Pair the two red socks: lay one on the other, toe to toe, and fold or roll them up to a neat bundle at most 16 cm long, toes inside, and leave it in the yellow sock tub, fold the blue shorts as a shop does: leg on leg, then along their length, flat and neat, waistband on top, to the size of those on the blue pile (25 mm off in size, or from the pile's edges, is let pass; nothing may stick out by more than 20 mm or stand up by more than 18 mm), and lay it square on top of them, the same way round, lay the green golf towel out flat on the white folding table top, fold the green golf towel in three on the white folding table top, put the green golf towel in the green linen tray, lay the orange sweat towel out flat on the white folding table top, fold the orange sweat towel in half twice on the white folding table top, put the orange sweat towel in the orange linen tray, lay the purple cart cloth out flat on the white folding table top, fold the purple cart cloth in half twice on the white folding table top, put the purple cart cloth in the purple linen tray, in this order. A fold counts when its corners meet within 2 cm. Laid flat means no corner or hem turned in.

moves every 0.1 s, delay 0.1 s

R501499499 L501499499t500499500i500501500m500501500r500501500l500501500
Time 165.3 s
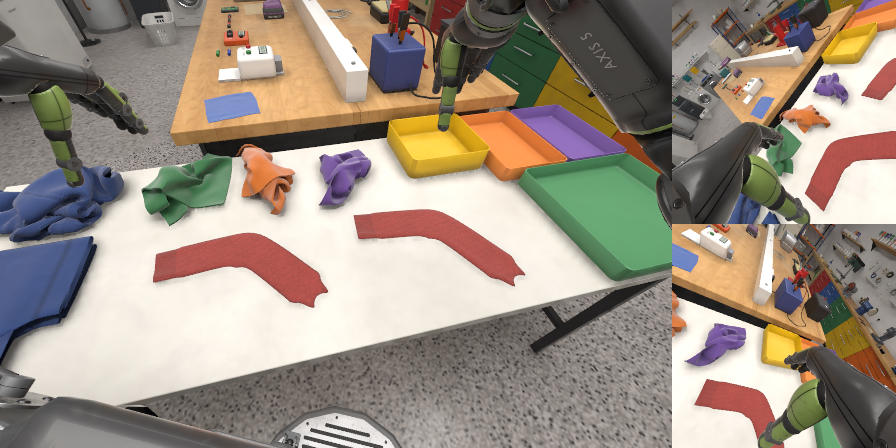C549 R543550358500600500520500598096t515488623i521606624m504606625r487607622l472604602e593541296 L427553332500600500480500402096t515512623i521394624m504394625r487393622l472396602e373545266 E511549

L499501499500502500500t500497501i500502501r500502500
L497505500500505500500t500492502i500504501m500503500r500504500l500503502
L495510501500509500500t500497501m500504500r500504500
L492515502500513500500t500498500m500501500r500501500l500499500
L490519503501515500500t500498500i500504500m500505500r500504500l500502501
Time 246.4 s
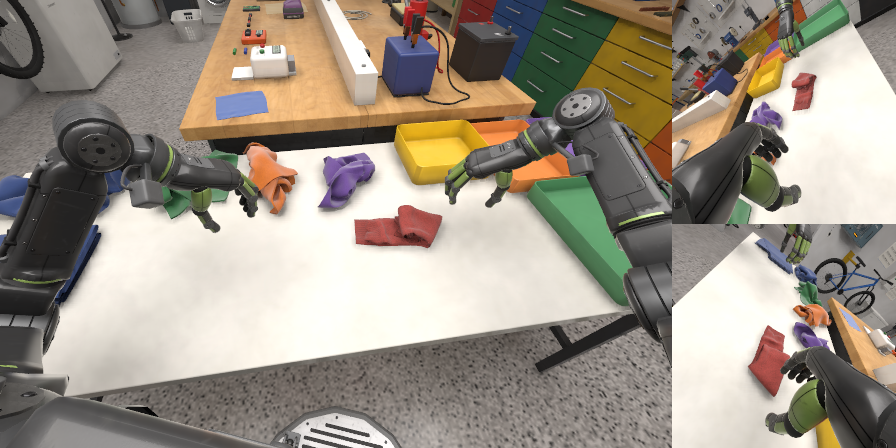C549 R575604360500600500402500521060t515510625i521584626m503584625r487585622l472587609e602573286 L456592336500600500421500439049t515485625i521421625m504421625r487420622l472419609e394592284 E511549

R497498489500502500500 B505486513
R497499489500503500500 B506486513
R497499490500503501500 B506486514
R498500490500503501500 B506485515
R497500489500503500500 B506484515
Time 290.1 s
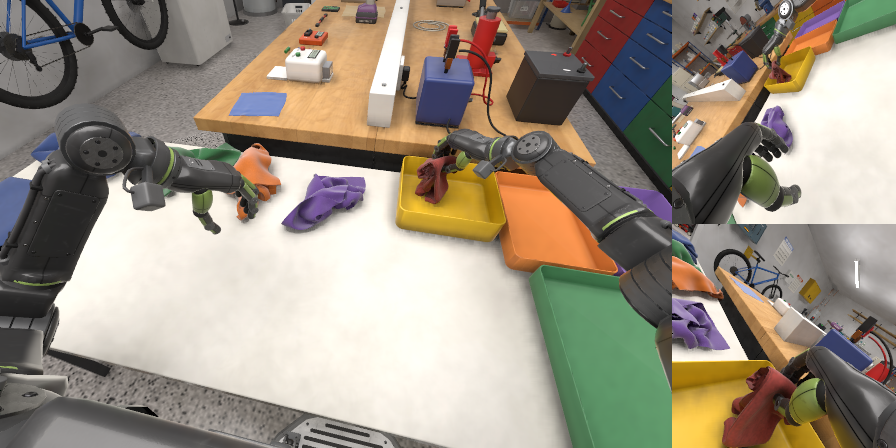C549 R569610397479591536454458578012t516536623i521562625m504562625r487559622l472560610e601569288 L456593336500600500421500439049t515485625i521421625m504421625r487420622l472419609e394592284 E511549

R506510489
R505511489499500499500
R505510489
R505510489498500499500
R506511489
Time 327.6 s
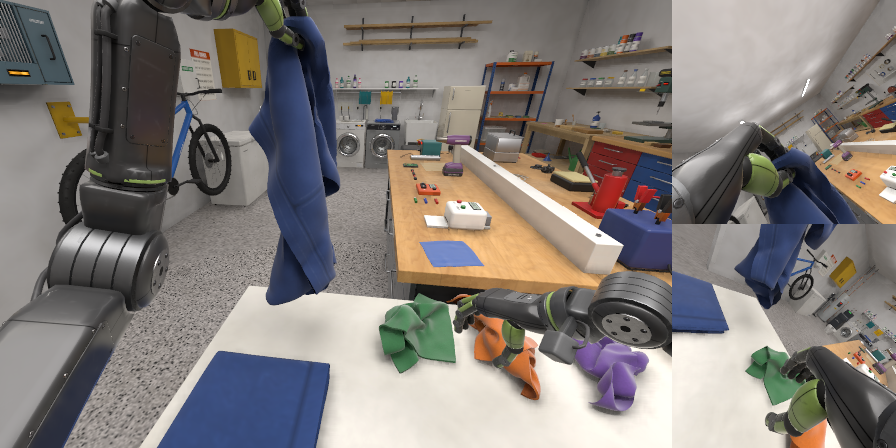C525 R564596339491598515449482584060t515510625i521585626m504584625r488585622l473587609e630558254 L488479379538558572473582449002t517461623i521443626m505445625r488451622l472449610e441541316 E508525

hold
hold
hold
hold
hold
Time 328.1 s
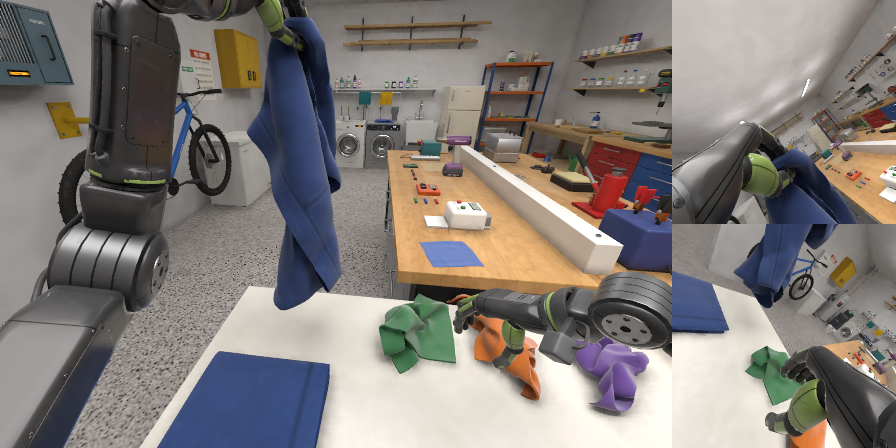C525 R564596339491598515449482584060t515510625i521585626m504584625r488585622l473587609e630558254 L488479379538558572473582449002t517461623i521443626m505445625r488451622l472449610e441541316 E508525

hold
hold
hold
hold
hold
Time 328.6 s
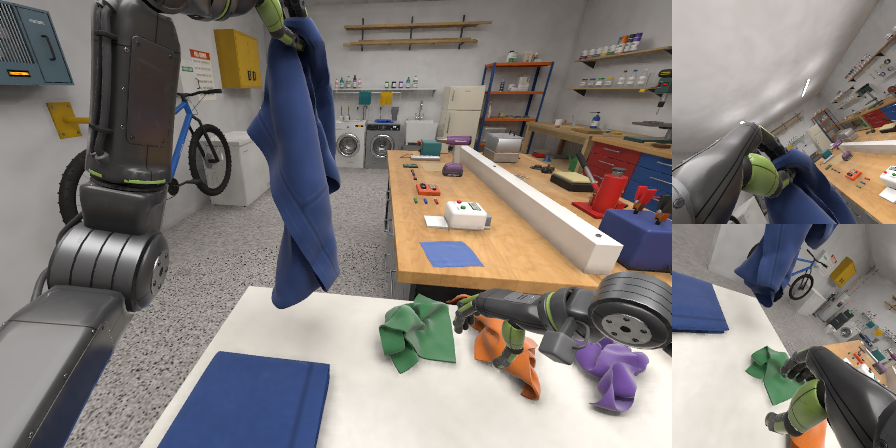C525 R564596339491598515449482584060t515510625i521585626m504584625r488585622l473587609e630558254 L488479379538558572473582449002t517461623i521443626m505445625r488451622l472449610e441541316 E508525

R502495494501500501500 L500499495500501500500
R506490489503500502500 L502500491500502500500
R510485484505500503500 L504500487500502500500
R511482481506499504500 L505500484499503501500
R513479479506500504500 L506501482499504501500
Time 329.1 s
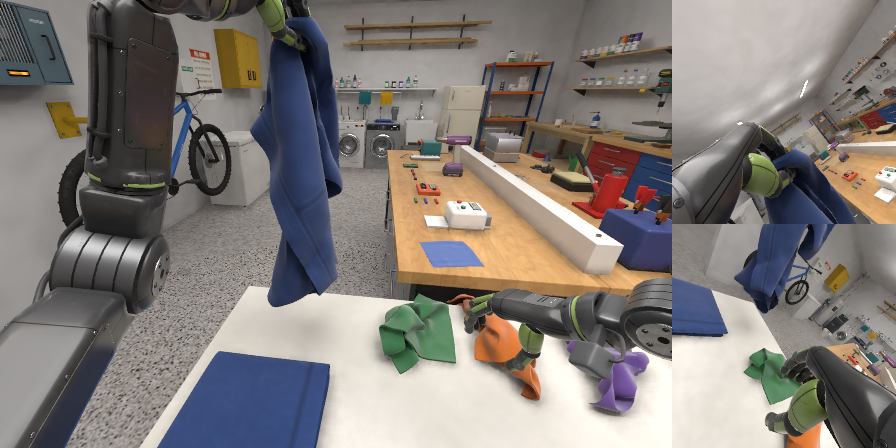C525 R567591335488597521449476583060t515510625i521585626m504584625r488585622l473587609e633558248 L490479376540558571471582450002t517461623i521443626m505445625r488451622l472449610e441542316 E508525

R514478478507500504500 L507501482499504500500e497502500
R514477477507500505500 L507503482499503500500
R514477477507500505500 L506502481499504501500
R515477477507500504500 L506502481499504501500
R515478477507499504500 L507502482499504501500
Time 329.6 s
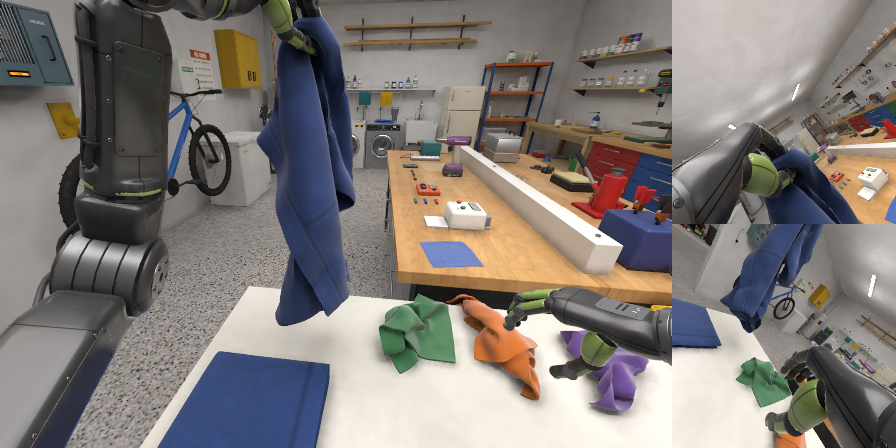C525 R575580324480592533452461579060t515510625i521585626m504584625r488585622l473587609e636557228 L494481366544560567467580450002t517462623i521443626m505445625r488451622l472449610e440543316 E508525

R514478477507499505500 L507503483499504501500
R514478477507500505500 L506502482499504500500
R514478477507500504500 L506502482499504500500
R513477477507500504500 L506502482499504501500
R514478477507500505500e492509470 L506502482499503501500e502499500
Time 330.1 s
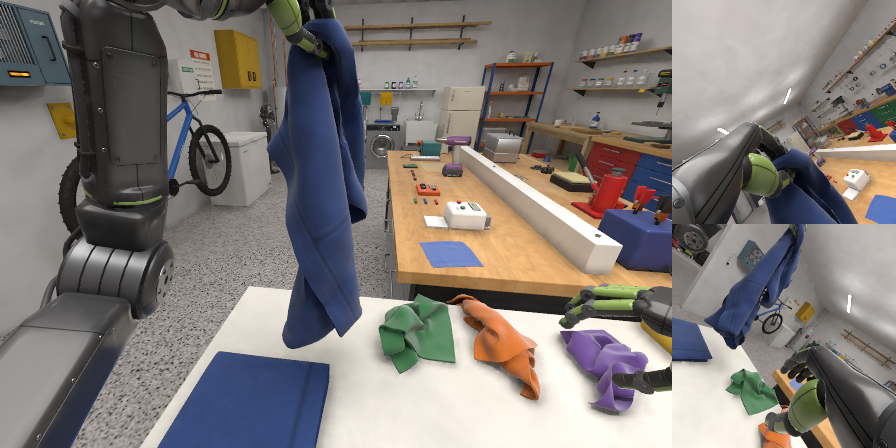C525 R583568312472585546455447572060t515510625i521585626m504584625r488585622l473587609e634557207 L499484357548561562462579452002t517462623i521443626m505445625r488451622l472449610e441544317 E508525

R515478477507499505500 L506502482499503501500e504501500
R515478477507499505500 L507502482499504501500e505501500
R514479478506500505500 L507501483499504501500
R512482481506500504500 L505501484499503500500
R509485484505500503500 L503501486499503500500
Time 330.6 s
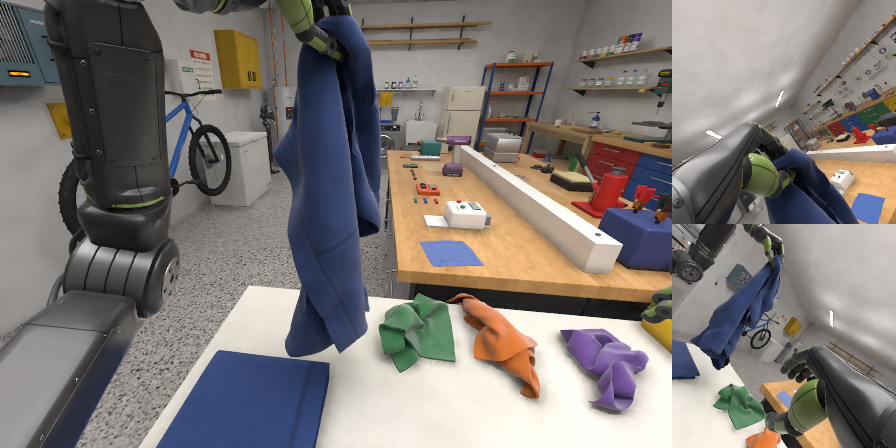C525 R591555300465575556461434564060t515510625i521585626m504584625r488585622l473587609e629563192 L503485348551563558458577453002t517462623i521443626m505445625r488451622l472449610e443544317 E508525

R506488488504500502500 L502501490
R504491492 L501500494500502501500
R502495496501499501500 L500499497
hold
R498499499500500500500
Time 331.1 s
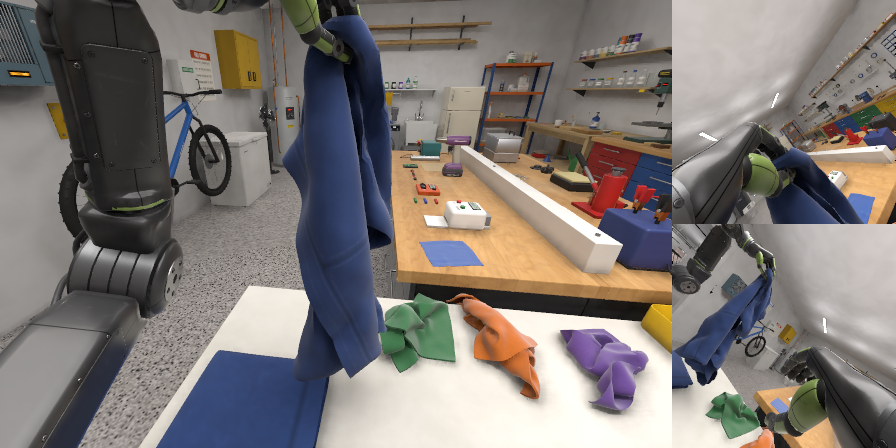C525 R595551296462570560463429560060t515510625i521585626m504584625r488585622l473587609e627566187 L505485345553564556456577454002t517462623i521443626m505445625r488451622l472449610e444544317 E508525

hold
hold
hold
B500495500
B499486500
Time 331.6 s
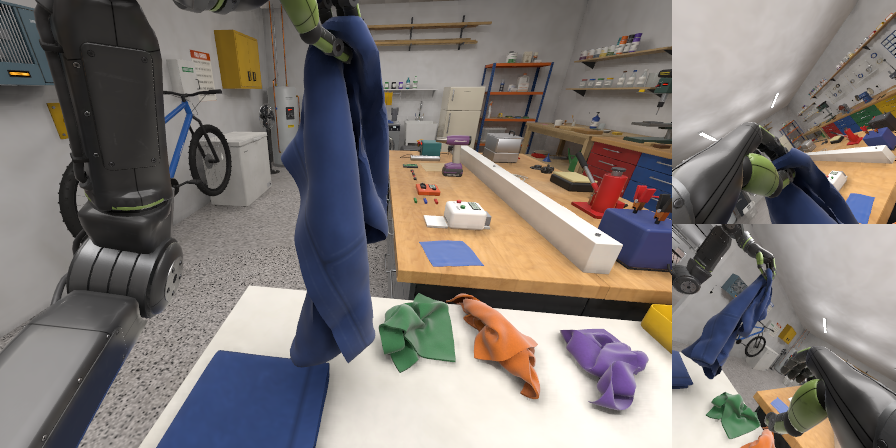C525 R595551296462571560463429560060t515510625i521585626m504584625r488585622l473587609e627567187 L505485345553564556456577454002t517462623i521443626m505445625r488451622l472449610e444544317 E508525

R502500499 B498476500
B497467499
L506498496 B496458499
B496452499
B495448499
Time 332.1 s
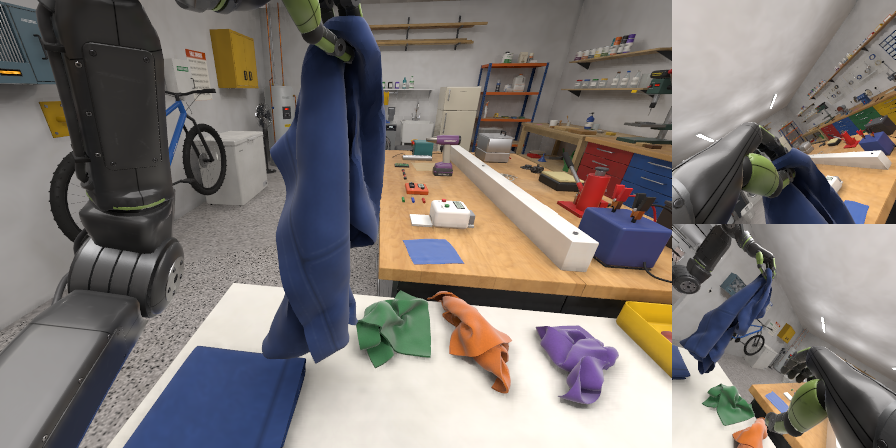C525 R595551296462571560463429560060t515510625i521585626m504584625r488585622l473587609e625567187 L505486344553564556456577454002t517462623i521443626m505445625r488451622l472449610e442544317 E508525

B495445499
B495444499
B496445499
B496448499
B496453499
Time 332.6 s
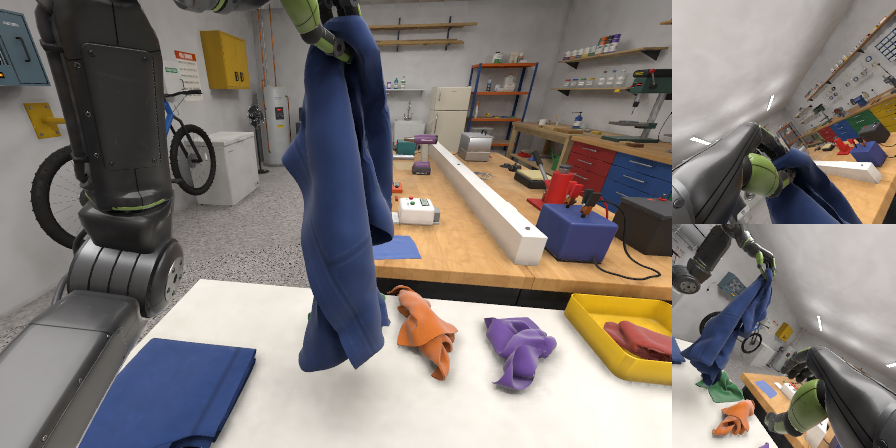C525 R595551296462570560463429560060t515510625i521585626m504584625r488585622l473587609e623567188 L505485344552564556455577454002t517462623i521443626m505445625r488451622l472449610e441544318 E508525

B496460499
B497468499
B498477500
R496498500 B499487500
hold
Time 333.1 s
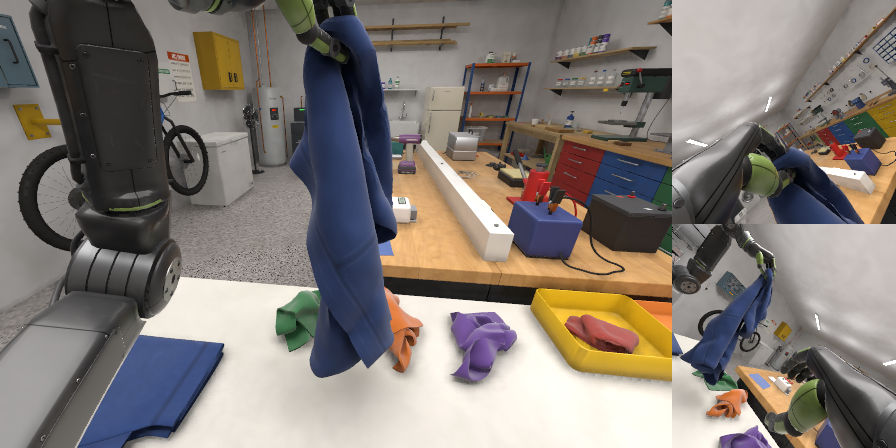C525 R594551296462570560463429560060t515510625i521585626m504584625r488585622l473587609e625566188 L504485345552564556456577454002t517462624i521443626m505445625r488451622l472449610e441544318 E508525

L496499500500500499500
hold
hold
hold
hold
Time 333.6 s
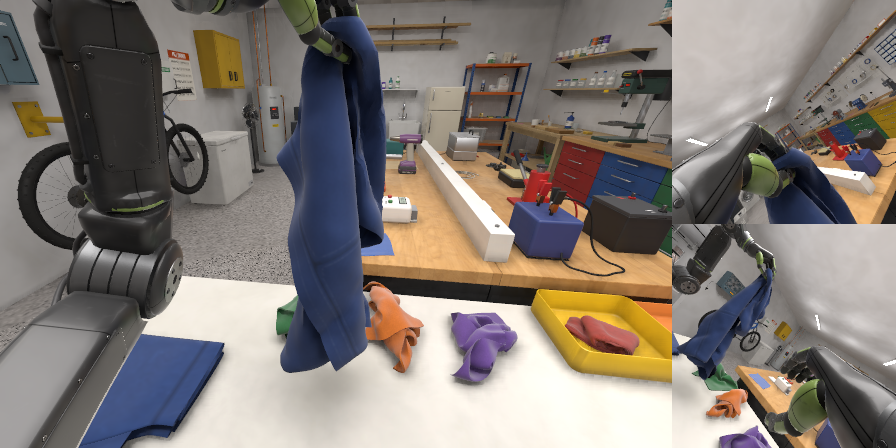C525 R595551296462571560463429560060t515510625i521585626m504584625r488585622l473587609e627567187 L505486344553564556456577453002t517462623i521443626m505445625r488451622l472449610e444544317 E508525

hold
hold
L497499499
R499499499
hold
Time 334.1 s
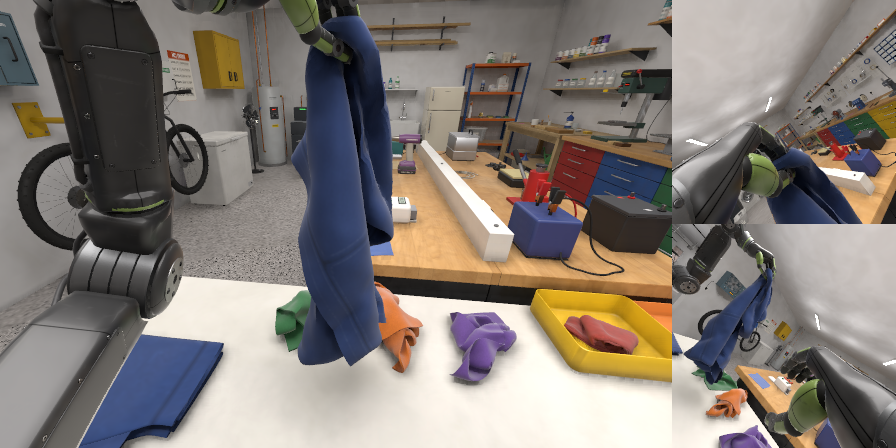C525 R595551296462571560463429560060t515510625i521585626m504584625r488585622l473587609e627567187 L505486344553564556456577453002t517462624i521443626m505445625r488451622l472449610e444544317 E508525

hold
hold
hold
hold
L498498499
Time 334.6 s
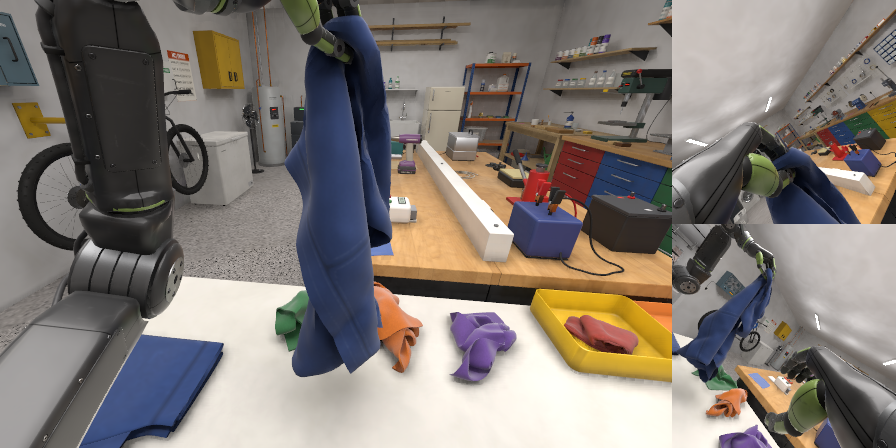C525 R595551296462571560463429560060t515510625i521585626m504584625r488585622l473587609e627567187 L505486344553564556456577453002t517462624i521443626m505445625r488451622l472449610e444544317 E508525

hold
hold
hold
hold
hold
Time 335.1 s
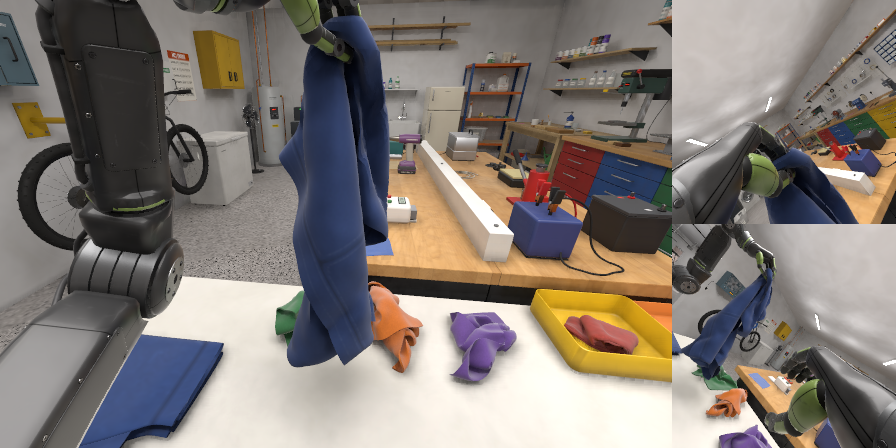C525 R595551296462571560463429560060t515510625i521585626m504584625r488585622l473587609e627567187 L505485344553564556456577453002t517462623i521443626m505445625r488451622l472449610e444544317 E508525

hold
hold
hold
hold
hold
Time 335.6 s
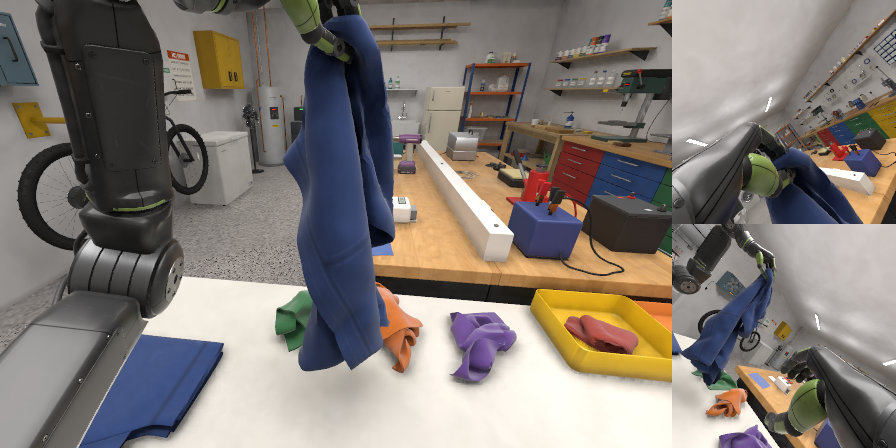C525 R595551296462571560463429560060t515510625i521585626m504584625r488585622l473587609e627567187 L505485344553564556456577453002t517462624i521443626m505445625r488451622l472449610e444544317 E508525

hold
hold
hold
hold
hold
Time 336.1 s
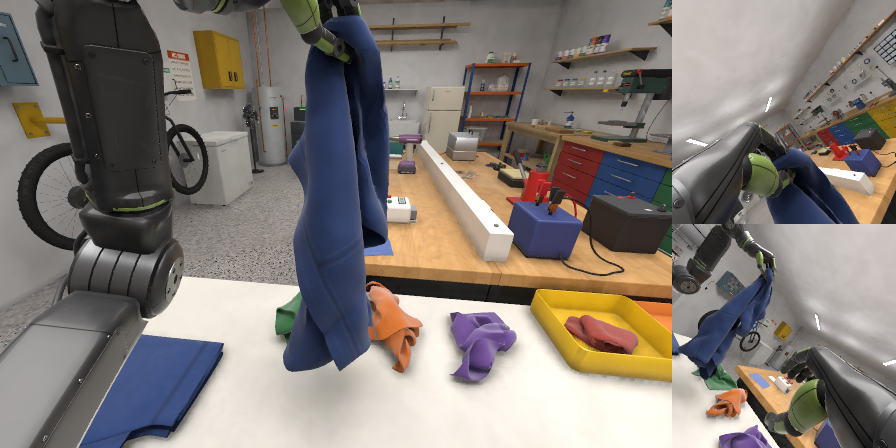C525 R595551296462571560463429560060t515510625i521585626m504584625r488585622l473587609e627567187 L505486344553564556456577453002t517462623i521443626m505445625r488451622l472449610e444544317 E508525

hold
hold
hold
hold
hold
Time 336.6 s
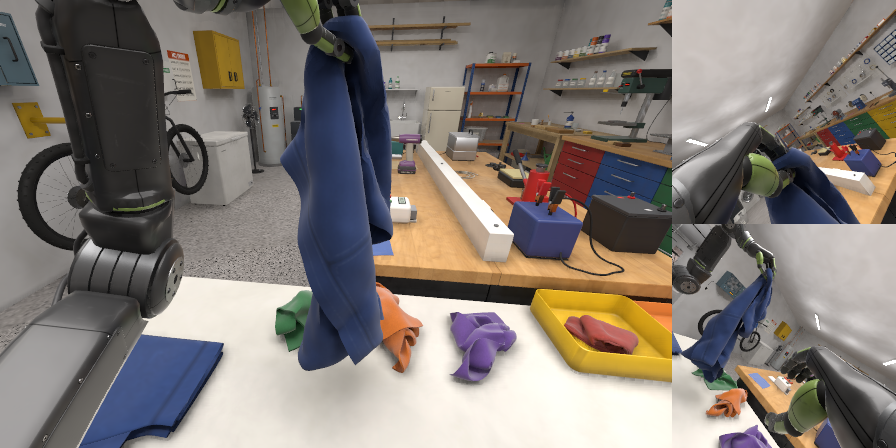C525 R595551296462571560463429560060t515510625i521585626m504584625r488585622l473587609e627567187 L505485344553564556456577453002t517462623i521443626m505445625r488451622l472449610e444544317 E508525

hold
hold
hold
hold
hold
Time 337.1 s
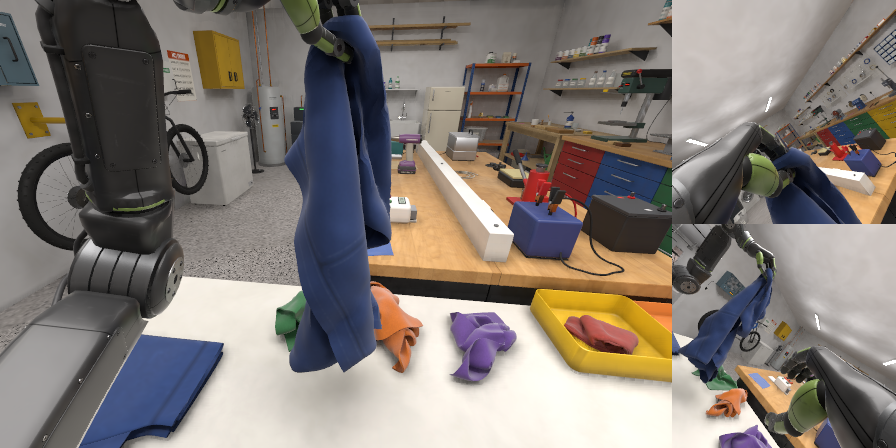C525 R595551296462571560463429560060t515510625i521585626m504584625r488585622l473587609e627567187 L505485344553564556456577453002t517462623i521443626m505445625r488451622l472449610e444544317 E508525

hold
hold
hold
hold
hold
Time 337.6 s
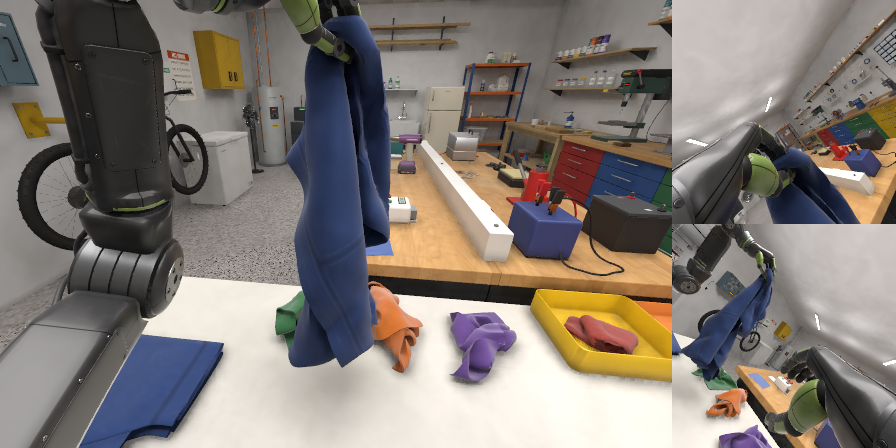C525 R595551296462571560463429560060t515510625i521585626m504584625r488585622l473587609e627567187 L505485344553564556456577453002t517462623i521443626m505445625r488451622l472449610e444544317 E508525

hold
hold
hold
hold
hold
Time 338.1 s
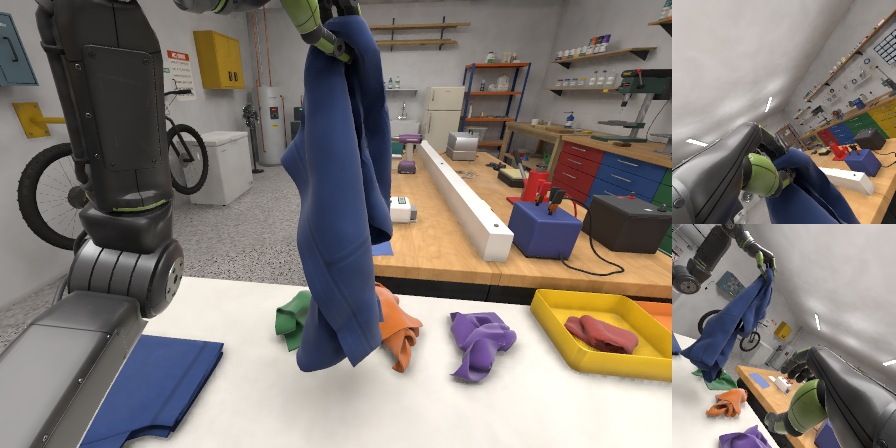C525 R595551296462571560463429560060t515510625i521585626m504584625r488585622l473587609e627567187 L505485344553564556456577453002t517462623i521443626m505445625r488451622l472449610e444544317 E508525

hold
hold
hold
hold
hold
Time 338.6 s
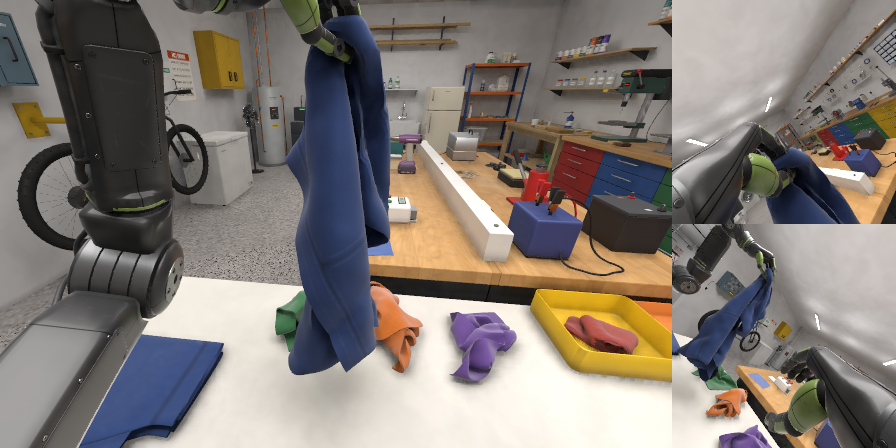C525 R595551296462571560463429560060t515510625i521585626m504584625r488585622l473587609e627567187 L505485344553564556456577453002t517462623i521443626m505445625r488451622l472449610e444544317 E508525

hold
hold
hold
hold
hold
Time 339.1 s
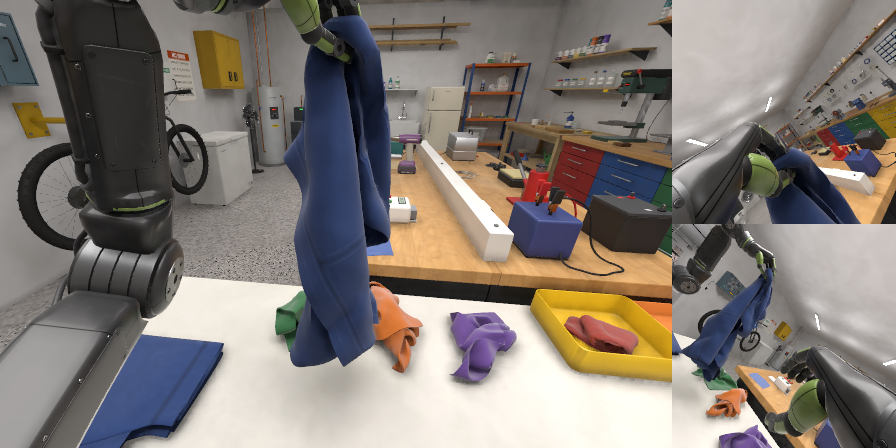C525 R595551296462571560463429560060t515510625i521585626m504584625r488585622l473587609e627567187 L505485344553564556456577453002t517462624i521443626m505445625r488451622l472449610e444544317 E508525

hold
hold
hold
hold
hold
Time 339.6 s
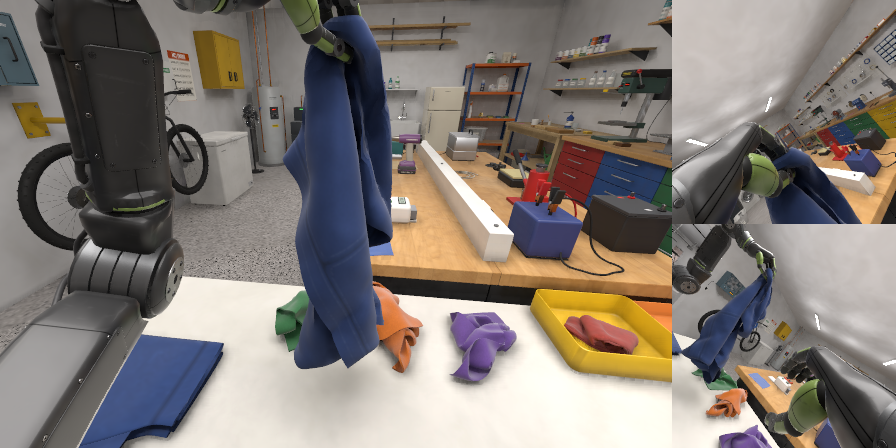C525 R595551296462571560463429560060t515510625i521585626m504584625r488585622l473587609e627567187 L505485344553564556456577453002t517462623i521443626m505445625r488451622l472449610e444544317 E508525

hold
hold
hold
hold
hold
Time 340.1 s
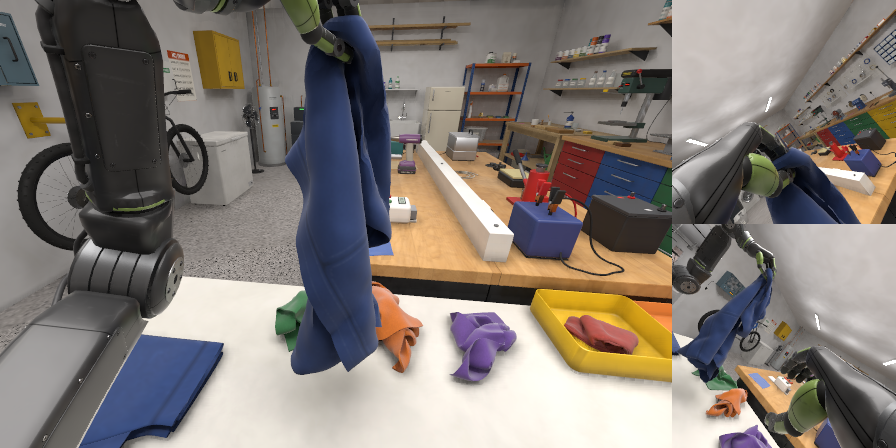C525 R595551296462571560463429560060t515510625i521585626m504584625r488585622l473587609e627567187 L505485344553564556456577453002t517462623i521443626m505445625r488451622l472449610e444544317 E508525

hold
hold
R504499499 L505499496500501500500e498497499
R510500498500501500500 L513499493500502500500e497495499
R516500496499502499500 L521499490500503500500e500493499
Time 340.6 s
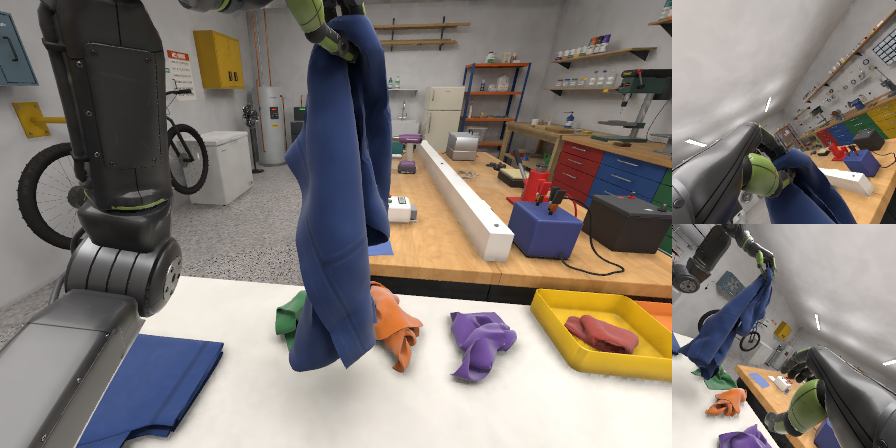C525 R596551296462571560463429560060t515510625i521585626m504584625r488585622l473587609e627567187 L507485344553564555456577454002t517462623i521443626m505445625r488451622l472449610e444543317 E508525

R521501496498502499500 L527498488500504500500e501491498
R524503496498501499500 L530499486500505500500e504491498
R525503497498501499500 L531500486500505500500e503490498
R524504497498502498500 L530500486500505500500e500487497
R523505498497502498500 L529501486500505500500e498486496
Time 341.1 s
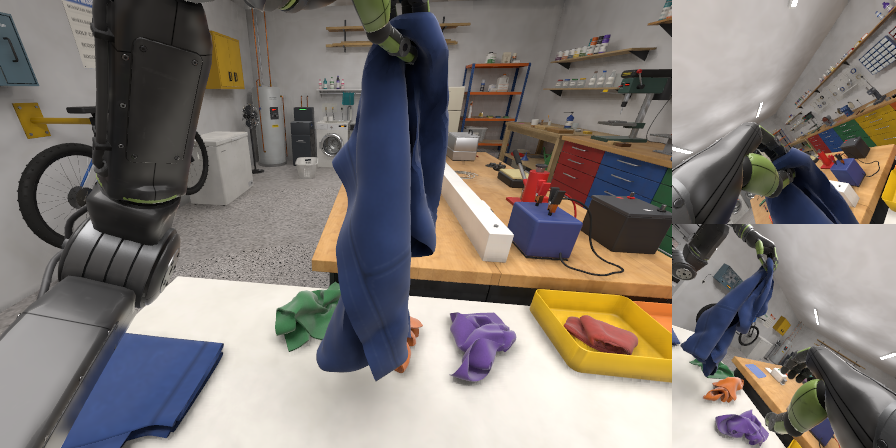C525 R609553295465573559464432563060t515510625i521585626m504584625r488585622l473587609e626568186 L524486337557564551452576457002t517462624i521443626m505445625r488451622l472449610e444539316 E508525

R523506498497502498500 L528501486500505499500e502487496
R522506499497502497500 L528502487500505500500e506488496
R522507499497501498500 L528503487500505500500e508489496
R522507499497501498500 L527503486500505500500e512493497
R521507499496501498500 L526504487500505500500e517497499
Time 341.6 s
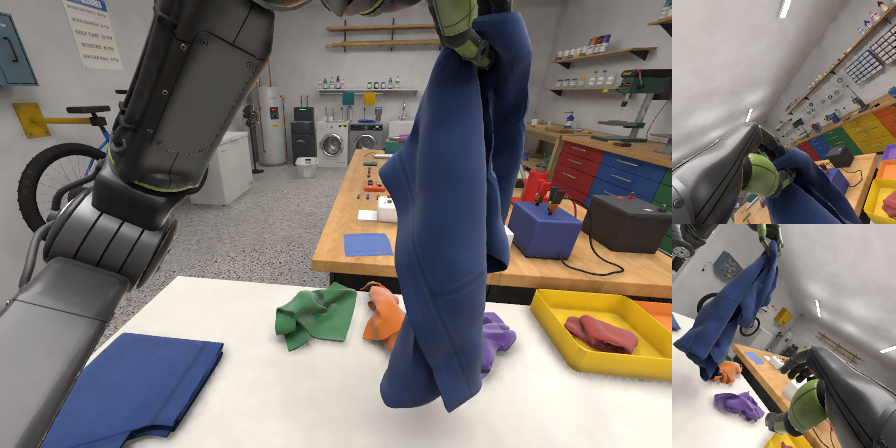C525 R622557294469577555463437568060t515510625i521585626m504584625r488585622l473587609e627567188 L540488330561565545448576462002t517462624i521443626m505445625r488451622l472449610e446531314 E508525

R520508500496501497500 L525504486500505500500
R519508500496501497500 L523505487500505500500
R519509500496501498500 L522506488499505500500
R519508500496501498500 L522506488499504501500
R519509501496501497500 L522506487500504501500
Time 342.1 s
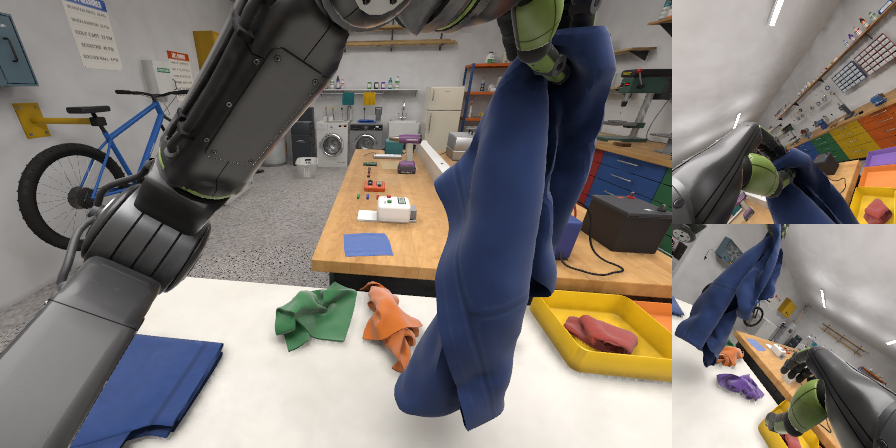C525 R634563294474582550462443573060t515510625i521585626m504584625r488585622l473587609e628565191 L555492324565566538444575466002t517462624i521443626m505445625r488451622l472449610e455531313 E508525

R518509501496501497500 L522506487500505500500
R517510501496500497500 L520508488500505500500
R517510502495500497500 L519510489500504501500e510498497
R516511503495500497500 L519512489500504501500e506494496
R515512504495500497500 L518516488499504501500e505496497
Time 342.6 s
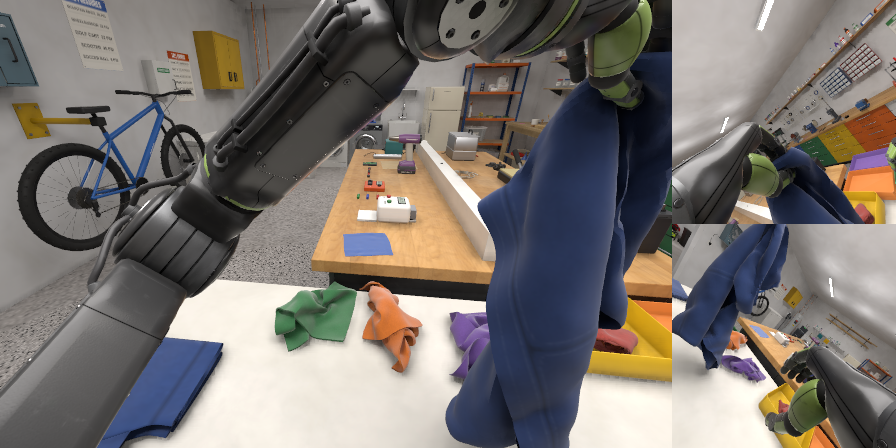C525 R645569295478588543460452578060t515510625i521585626m504584625r488585622l473587609e631562196 L567497317566567533440574470002t517462624i521443626m505445625r488451622l472449610e462531312 E508525

R514513506495500497500 L516521488499504502500e503497498
R513512506495501497500 L514521490499504502500e503499499
R510510505495501498500 L510518492499503502500e503499499
R507507503496500498500 L507514494e502497499
R504505501 L504508496500501500500e501496499
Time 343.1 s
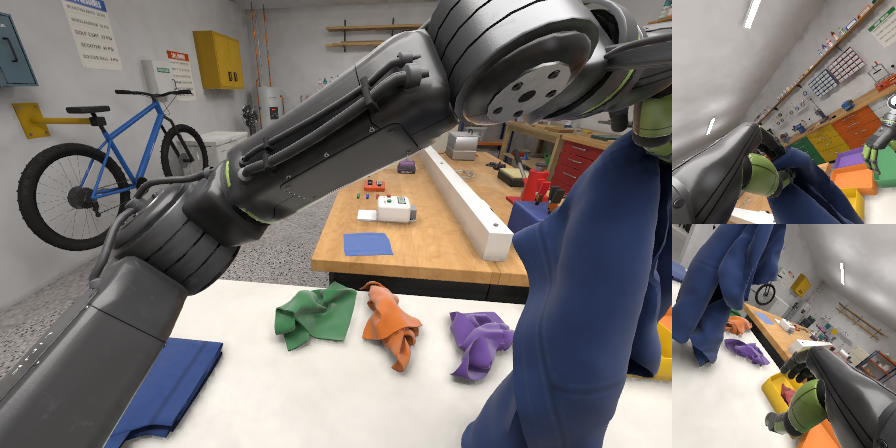C525 R652576298482592534458461582060t515510625i521585626m504584625r488585622l473587609e633560203 L576508312566570527435571473002t517462624i521443626m505445625r488451622l472449610e463530312 E508525

R501502500 L501502497500501500500
hold
hold
hold
hold
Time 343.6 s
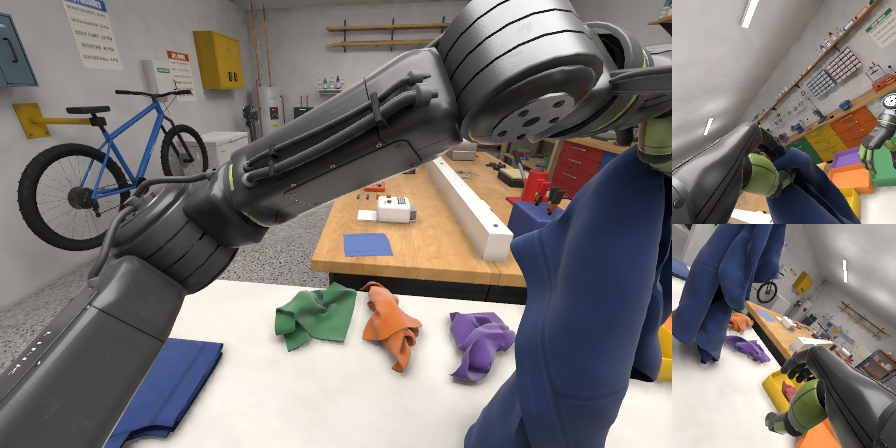C525 R654578298483593534458462582060t515510625i521585626m504584625r488585622l473587609e633560205 L577511312566570526435571473002t517462624i521443626m505445625r488451622l472449610e463530312 E508525

hold
R499497499
hold
hold
hold
